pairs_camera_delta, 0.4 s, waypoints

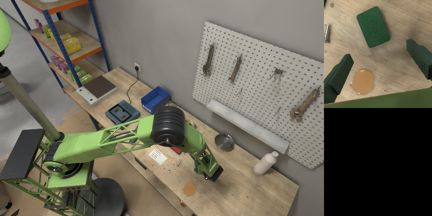R 280 417 1208, 3 31 95, 100 4 -4, 104. Base. Camera 1299, 0 -65 -76

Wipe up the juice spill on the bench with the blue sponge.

position x=+4 y=+7 z=+18 rotation rx=+2.8 ry=-5.5 rz=-6.2 | base forward=+0 left=+0 turn_left=+0.0
